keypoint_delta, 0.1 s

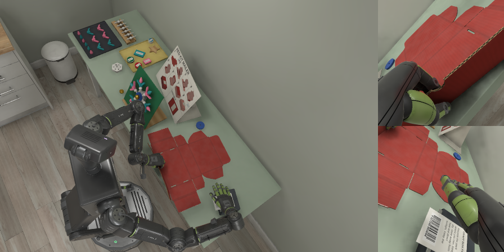R 310 1485 314, -2 100 8, -21 -9 97, 29, tips 55 104 74, 26 142 99, 4 153 102, -18 144 98, -40 123 85. L -25 1575 549, 12 99 4, -96 12 -27, 0, tips 16 -40 124, 21 -53 126, 4 -51 125, -12 -49 121, -28 -49 109. Base. Camera 2444, 9 88 47, 100 -10 0

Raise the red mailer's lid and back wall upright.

R501500501501501496500500504t501500500i501502497m500500499r500500500l500500500 L500499501496500497505499499t502470485i498520490m500505498r500503499l500499500 B500500500
